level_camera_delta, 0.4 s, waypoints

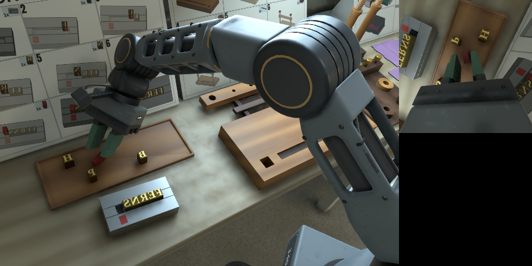R -108 564 412, -31 77 -56, -87 0 49, 24. Camera 1389, 12 76 63, 99 -15 0

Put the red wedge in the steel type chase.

R501512499500500500499
